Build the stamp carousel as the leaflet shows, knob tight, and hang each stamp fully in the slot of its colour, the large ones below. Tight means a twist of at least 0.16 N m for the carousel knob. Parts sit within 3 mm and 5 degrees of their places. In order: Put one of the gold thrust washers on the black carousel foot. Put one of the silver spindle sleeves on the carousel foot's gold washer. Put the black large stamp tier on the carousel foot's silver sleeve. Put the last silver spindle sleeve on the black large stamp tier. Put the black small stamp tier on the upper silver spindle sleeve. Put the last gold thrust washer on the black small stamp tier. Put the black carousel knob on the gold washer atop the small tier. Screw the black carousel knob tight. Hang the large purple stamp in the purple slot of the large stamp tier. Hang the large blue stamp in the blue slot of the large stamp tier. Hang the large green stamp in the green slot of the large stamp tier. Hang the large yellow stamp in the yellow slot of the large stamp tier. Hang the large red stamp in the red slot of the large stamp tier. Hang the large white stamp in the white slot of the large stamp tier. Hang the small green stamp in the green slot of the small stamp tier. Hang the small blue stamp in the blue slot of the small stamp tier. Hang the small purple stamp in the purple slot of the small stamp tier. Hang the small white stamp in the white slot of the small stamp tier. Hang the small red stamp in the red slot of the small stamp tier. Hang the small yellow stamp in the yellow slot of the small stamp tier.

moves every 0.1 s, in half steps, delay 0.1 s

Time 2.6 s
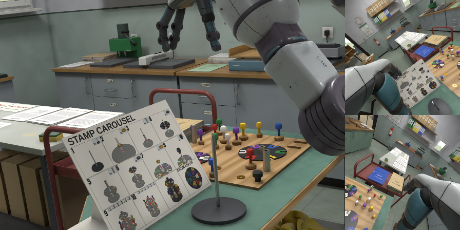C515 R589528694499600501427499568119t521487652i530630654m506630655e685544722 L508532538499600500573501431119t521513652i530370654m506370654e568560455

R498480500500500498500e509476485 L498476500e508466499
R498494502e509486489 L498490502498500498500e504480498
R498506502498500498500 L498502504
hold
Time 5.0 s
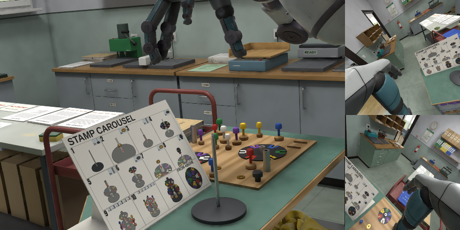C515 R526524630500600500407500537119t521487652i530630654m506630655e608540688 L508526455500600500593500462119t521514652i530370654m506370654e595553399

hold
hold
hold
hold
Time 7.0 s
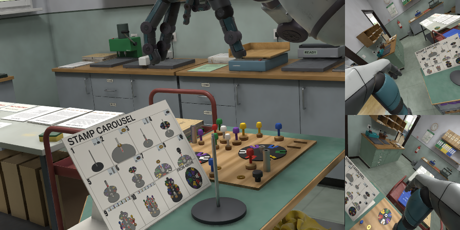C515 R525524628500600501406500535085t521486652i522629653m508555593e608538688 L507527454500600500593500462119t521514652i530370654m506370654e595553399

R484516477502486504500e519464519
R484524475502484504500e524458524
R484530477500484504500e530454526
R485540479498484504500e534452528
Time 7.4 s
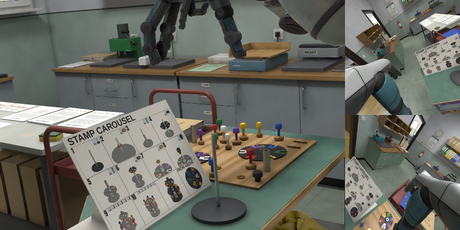C515 R521528623498600503403497526085t521486652i522629653m508555593e611531692 L507527454500600500593500462119t521514652i530370654m506370654e595553399

R487546483496482502500e540448531
R491554489494482500500e544448531
R494554498490484499500e550446532
R500558506488488499500e558448534
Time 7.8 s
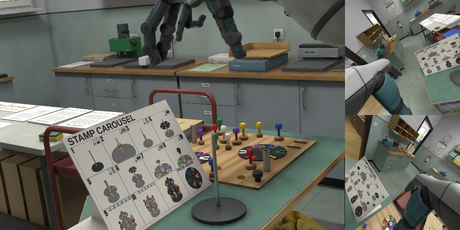C515 R519537620497600502401497514085t521486652i522629653m508555593e618520697 L507527454500600500593500462119t521514652i530370654m506370654e595553399

R503560514484490499500e560450532
R507558519482492499500e562450530
R510556527480496499500e562456528
R514552533478498500500e562464526
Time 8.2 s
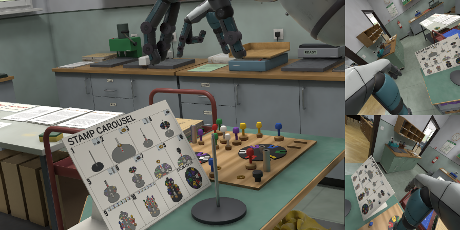C515 R519549621499600493400499507085t521486652i522629653m508555593e629509703 L507527454500600500593500462119t521514652i530370654m506370654e595553399

R515548537478500500500e560470524
R515540537478502500500e557470520
R515532537478504500500e555472518
R513528537480506503500e547476513
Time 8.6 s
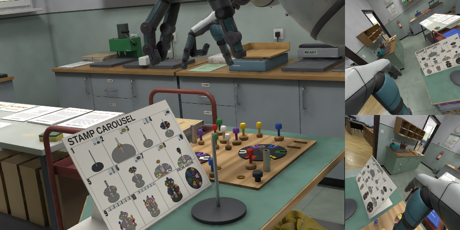C515 R522559627499598479400501506085t521486652i522629653m508555593e641502707 L507527454500600500593500462119t521514652i530370654m506370654e595553399

R514526535482506503500e543484513
R510518529486506503500e535488511
R508512523488506501500e528490508
R505508514492504501500e516492503
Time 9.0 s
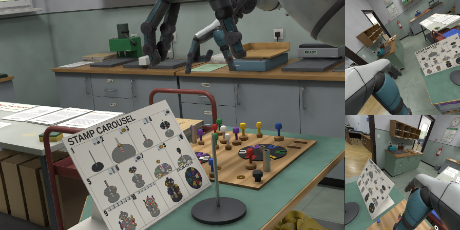C515 R524564634496594467401500510085t521486652i522629653m508555593e650499710 L507527454500600500593500462119t521514652i530370654m506370654e595553399

R503504510e510496503
R502502504498500500500e506498502
hold
hold
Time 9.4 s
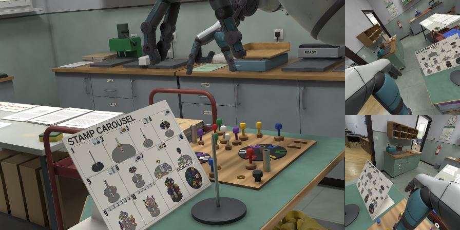C515 R525565636495593463401500512085t521486652i522629653m508555593e652498711 L507527454500600500593500462119t521514652i530370654m506370654e595553399

hold
hold
R500520500t500501500i499495501
R500542500t500504501i499489502
R500572500t500507501i500486502
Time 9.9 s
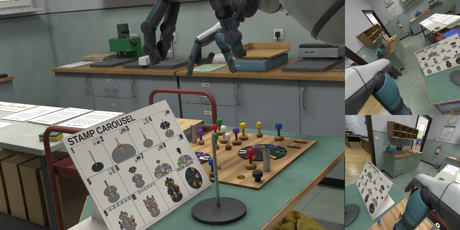C515 R525567635496593463401500512083t522487652i521627653m508555593e652498711 L507527454500600500593500462119t521514652i530370654m506370654e595553399

R498590502t500509501i500487501e486532503
R500604500t500511500i500488500e480538501
R500604500t500511500i500489500e480540501
R500600500t499511500i500489494e480548501
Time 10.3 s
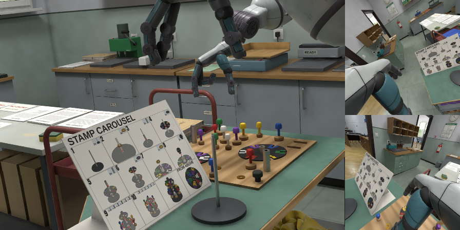C515 R525586635496593463401500512063t522498653i521610655m508555593e649505711 L507527454500600500593500462119t521514652i530370654m506370654e595553399

R500604500t499511500i501489488e480550501
R500602500t500510499i502490484e480552499 L500500500
R500604500t501510492i503491486e482556499
R500604500t502511484i502491492e484560499
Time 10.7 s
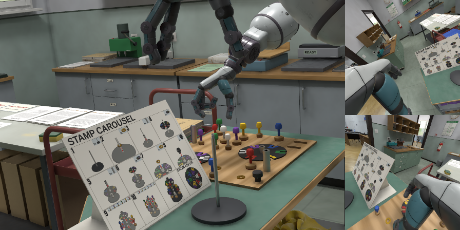C515 R525606635496593463401500512043t521512653i523595641m508555593e645514711 L507527454500600500593500462119t521514652i530370654m506370654e595553399

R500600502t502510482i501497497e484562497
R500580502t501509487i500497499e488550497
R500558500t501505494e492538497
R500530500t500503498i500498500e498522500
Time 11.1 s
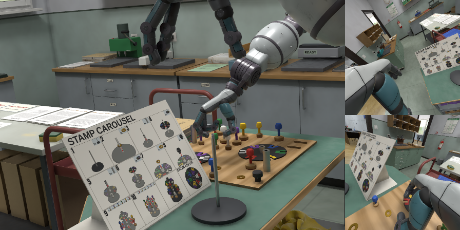C515 R525625636496593463401500512027t524525634i525589635m508555593e641526710 L507527454500600500593500462119t521514652i530370654m506370654e595553399

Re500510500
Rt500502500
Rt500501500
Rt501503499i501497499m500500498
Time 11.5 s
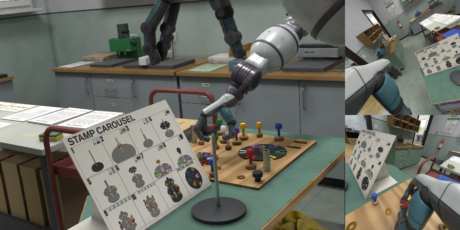C515 R525627636496593463401500512023t524527633i525587635m508555593e640528710 L507527454500600500593500462119t521514652i530370654m506370654e595553399

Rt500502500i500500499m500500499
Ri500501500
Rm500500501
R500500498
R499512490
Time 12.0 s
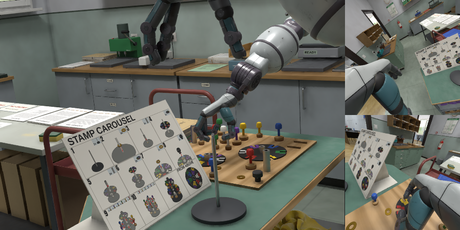C515 R525627636496593463401500512021t524529633i525587635m508555592e641528710 L507527454500600500593500462119t521514652i530370654m506370654e595553399

R498532478
R494552466
R493562459e473554484
R493562459e473554482
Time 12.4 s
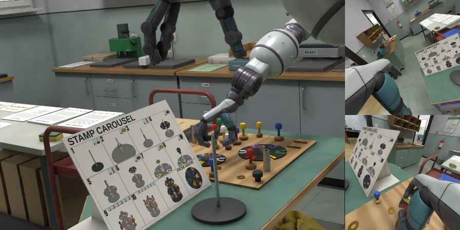C515 R525633632496593463401500512021t524529633i525588635m508555593e638534709 L507527454500600500593500462119t521514652i530370654m506370654e595553399

R495558464e479552482
R496548472e485546485
R497538480e491536489
R501528490e496526494
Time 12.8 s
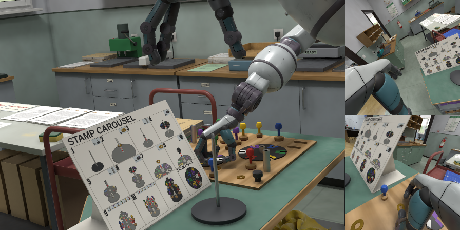C515 R523644624496593463401500512021t524529633i525588635m508555593e633543705 L507527454500600500593500462119t521514652i530370654m506370654e595553399

R500518496e500518496
R500516500e500512498
Ri500500501e500512498
hold
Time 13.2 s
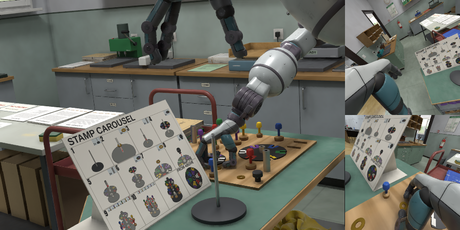C515 R523647623496593463401500512021t524530633i525587635m508555593e632546704 L508527454500600500593500462119t521514652i530370654m506370654e595553399

hold
R502508500t500502501i500499501
R502502498t500504501i500496501
hold
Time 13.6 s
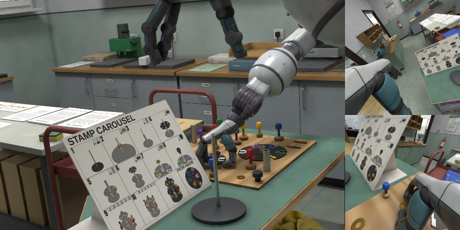C515 R523647623496593463401500512020t525530633i526587635m508555593e632546704 L507527454500600500593500462119t521514652i530370654m506370654e595553399

R500502500t499504500i500495500
Ri500495500
Rt499502500i500495500
R500502500t500502500i501495500
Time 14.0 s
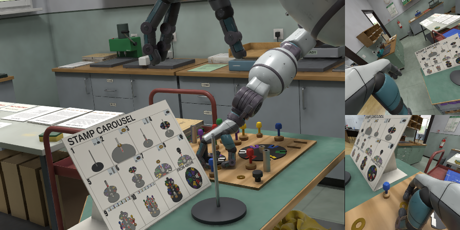C515 R523647623496593463401500512014t525534633i526582635m508555593e633546704 L507527454500600500593500462119t521514652i530370654m506370654e595553399

Rt500503500i501495500
Ri501495500
Rt499503500i500495500
Rt500499500i500499499
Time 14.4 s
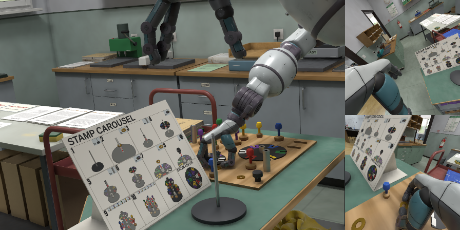C515 R523647623496593463401500512009t525536633i527576636m508555593e633546704 L507527454500600500593500462119t521514652i530370654m506370654e595553399

Rt500502499i500497498m500500497
R500496500m500499496
R500486500t500503499i501496498
R500480500i501497499m501500496
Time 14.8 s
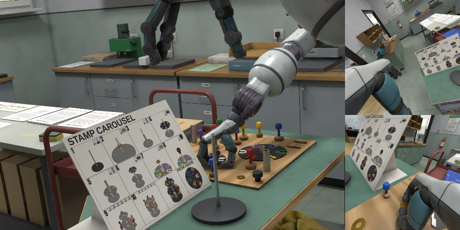C515 R523647623496593463401500512009t525536633i526575635m508555591e633546704 L507527454500600500593500462119t521514652i530370654m506370654e595553399

R500476500t500502499m501500496e500480504
R500456500e502466506
R500428498i500497499m500500498e503450508
R497402482e500438506
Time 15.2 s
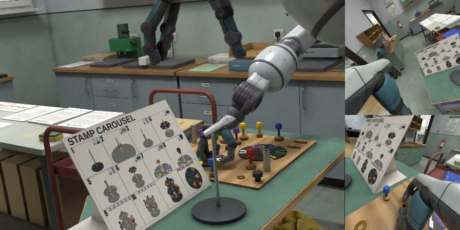C515 R523641623496593463401500512008t525536633i527575635m509554586e633542705 L507527454500600500593500462119t521514652i530370654m506370654e595553399

R499392462e490438499
R495396425498500500500e473452488
R491408395e450464472
R489426373t500503499m500500499e431476459
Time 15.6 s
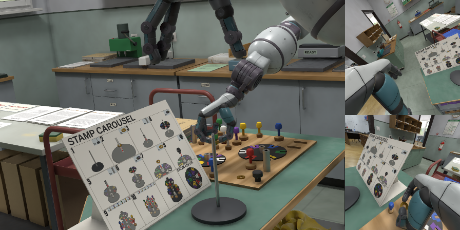C515 R523620616495593462401499512008t525536633i527575636m509554585e632531706 L507527454500600500593500462119t521514652i530370654m506370654e595553399

R485430365498500500500t500504499i501496499m500500498e421478450
R490438363m500501497e418482442
R491436365i501495498e418480436
R489432365498498500500m500501498e419476430
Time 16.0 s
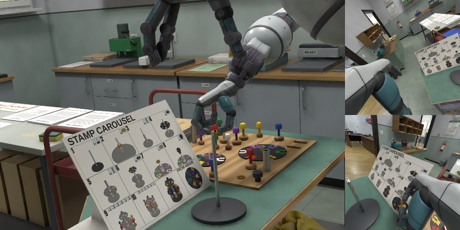C515 R520606589495592461401500513008t525536633i527575636m509555583e617527696 L507527454501600499593499462119t521514652i530370654m506370654e595553399

R489438369e421474426
R490448385498500502500e431478429
R493456407498500502500e448480442
R498476448
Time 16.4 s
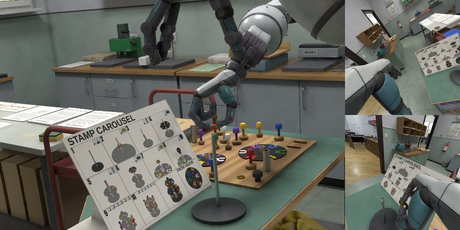C515 R518593563495592460401500512009t525536634i527575636m509556582e601521681 L507527454500600499593499462119t521514652i530370654m506370654e595553399

R499490482
R500498502i500496498
Rt500503499i500497499m500499501
R500500498m500499502
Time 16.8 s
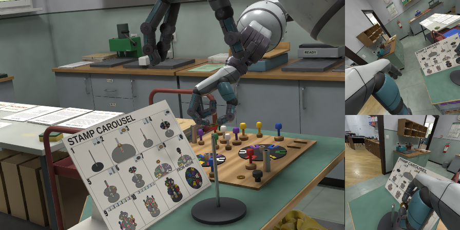C515 R518590556495591460401500512009t525536634i527575636m509556582e597520677 L507527454500600500593500462119t521514652i530370654m506370654e595553399

R495500482m500499503
R492500465
R491504457
R493510461e476504468
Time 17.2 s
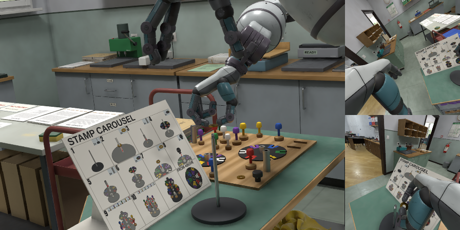C515 R517590553495591460401500512008t525536634i526575636m509554584e595521674 L507527454500600500593500462119t521514652i530370654m506370654e595553399

R496516476
R499520492
R502524500
R502524502
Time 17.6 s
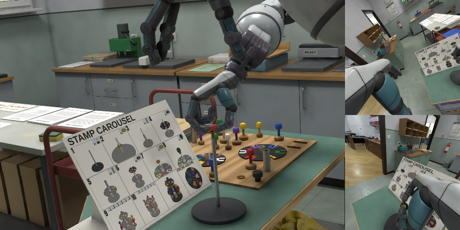C515 R516593547495591460401500512008t525536634i526575636m509554585e592522670 L507527454500600500593500462119t521514652i530370654m506370654e595553399

R500530500
R498542500e496524496
R500560500e496536496
R500574500e498548496
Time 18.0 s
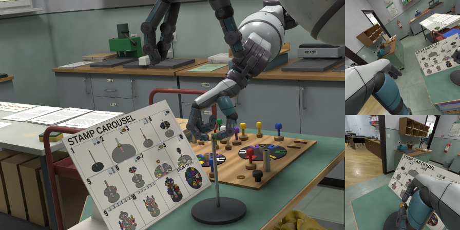C515 R516599547495591460401500512008t524536634i526575636m509554585e591527670 L507527454500600500593500462119t521514652i530370654m506370654e595553399

R500582500e498556494
R500582500e501556492
R500584502e501560492
R500582500e503558492
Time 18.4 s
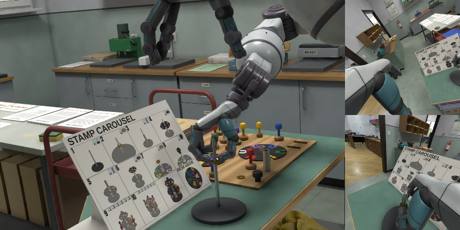C515 R516615547496591460401500512008t524536634i526575636m509554585e591537668 L507527454500600500593500462119t521514652i530370654m506370654e595553399

R500584500e503560490
R500580500e505558488
R500578500e505556488
R500572500e505550488
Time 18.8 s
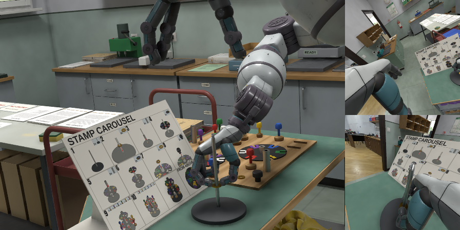C515 R516632547496591460401500512008t524536634i526575636m509554585e591549666 L507527454500600500593500462119t521514652i530370654m506370654e595553399

R500554500e505538492
R500534500e504524494
R500516502
hold
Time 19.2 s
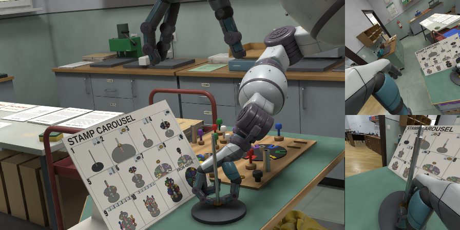C515 R516643547495591460401500512008t524536634i526575636m509554585e592557665 L507527454500600500593500462119t521514652i530370654m506370654e595553399

hold
hold
R500502500i500498499
R500504500t500501500i500499500
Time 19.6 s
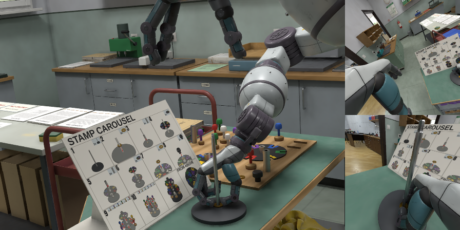C515 R516644547495591460401500512008t524536634i526575636m509554585e592557665 L507527454500600500593500462119t521514652i530370654m506370654e595553399

Rt500499500i500501500
hold
Rt500498500i500502500
Rt500498500
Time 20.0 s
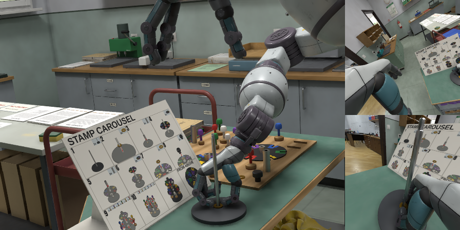C515 R516645547495591460401500512009t524535633i526576636m509554585e592558665 L507527454500600500593500462119t521514652i530370654m506370654e595553399

Rt500496500i500503500
R500498502t500492501i499508500m500500503
R503490518t500490500i499511499m500500505
R505478540t500494500m500500506
R508464561t500499499i499504499m500500505e525464550
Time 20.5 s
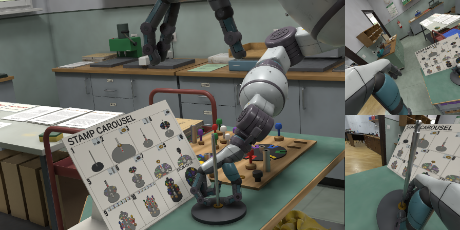C515 R517643550495591460401500512023t524526634i526585636m509554588e593557666 L507527454500600500593500462119t521514652i530370654m506370654e595553399

R513456573t500503500e532452560
R518442583t500503500e543440571
R524436590m500500501e551436574
R523442578e548442564
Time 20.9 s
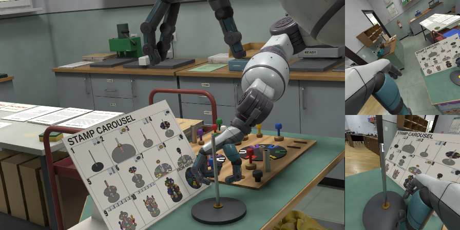C515 R519633565494591460401499512022t524528633i525587635m509554592e600549678 L507527454500600500593500462119t521514652i530370654m506370654e595553399

R518458557t500501500e537458545
R508476529e521476521
R501492510e506488506
hold
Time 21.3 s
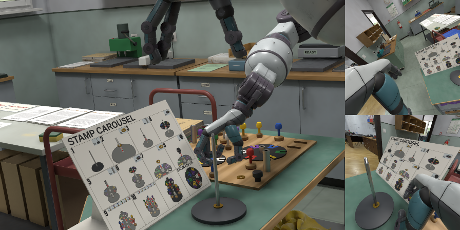C515 R523626575495591459401500512021t524529633i525587635m509554593e608540688 L507527454500600500593500462119t521514652i530370654m506370654e595553399

hold
hold
Rt500497504i499505507
Rt500486515i497517516
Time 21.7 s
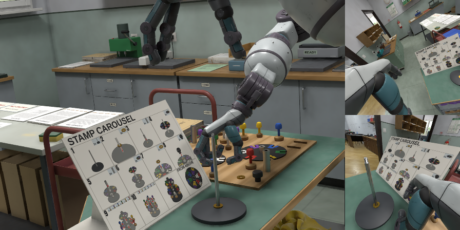C515 R522626575495591460401500512021t524529633i525587635m509554593e608539688 L507527454500600500593500462119t521514652i530370654m506370654e595553399

Rt501471520i496532518
Rt500463514i498532511
Rt498471504i500524501
Rt497484498
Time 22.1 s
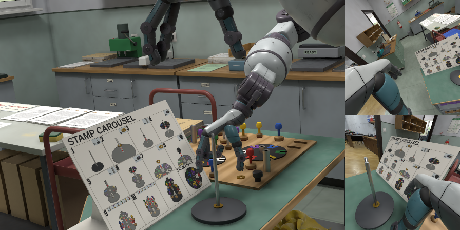C515 R522626575495591460401500512072t525497654i521623654m509554593e608539688 L507527454500600500593500462119t521514652i530370654m506370654e595553399

hold
hold
hold
R509496517t499509502i499497500
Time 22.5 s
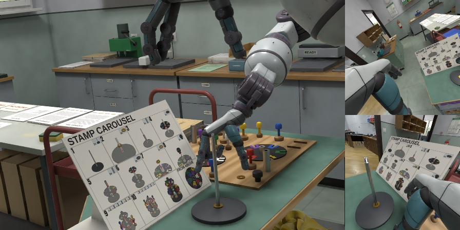C515 R522626575495591460401500512082t522487651i522624654m509554593e608539688 L507527454500600500593500462119t521514652i530370654m506370654e595553399

R519492537502500500500t500513502i500493500
R534486563t500515502i500491500e549476544
R543482577502500498500t500513500i500493499e562468553
R548478588502500498500t500511500i500493499e574464557
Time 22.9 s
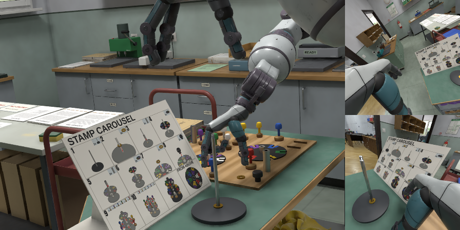C515 R527624584495592461401500512064t522500654i522615655m509554593e613537693 L507527454500600500593500462119t521514652i530370654m506370654e595553399

R548480588504500498500t500510500i500492500e578466556
R548480588t500510500i500490500e581464552
R546480587504500498500t500510500i500489500e583464548
R548480590t500509500i500489500e587464544
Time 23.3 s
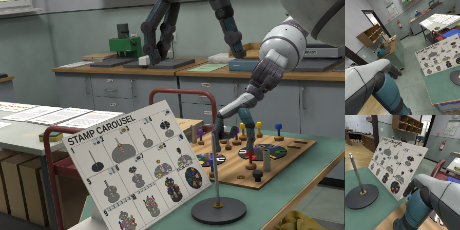C515 R537620602495593463401499512046t522513653i522604655m509554593e629531704 L507527454500600500593500462119t521514652i530370654m506370654e595553399

R548478590504500498500t500509500i500489500e587462540
R548480588t500509500i501489500e590466536
R544482583504498498500t499509500i500495500e588468532
R535484569t500507500i501495500e571474521
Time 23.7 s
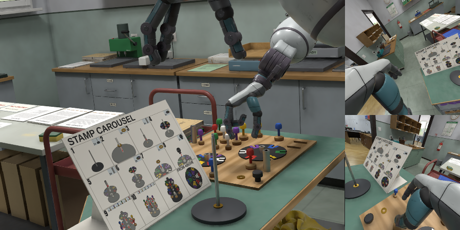C515 R547616620495593465401500513028t522524653i522591655m509554593e648524713 L507527454500600500593500462119t521514652i530370654m506370654e595554399

R527488550502500498500t500503500i500496500
R514494525t500499500i500498500
Rt500504499i500494499m500500498
Rt500501500i500499500m499500500
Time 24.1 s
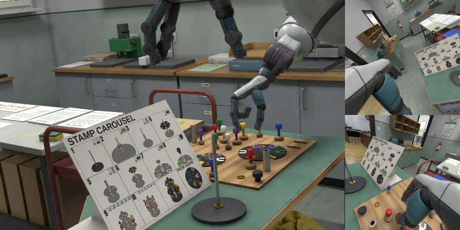C515 R552613629495594466401500512023t521528654i522587655m509554593e660521717 L507527454500600500593500462119t521514652i530370654m506370654e595553399

Rt500503499i500497499
R500496500t500501500i500501500
R500470500500496500500m500500501
R500440498500492500500
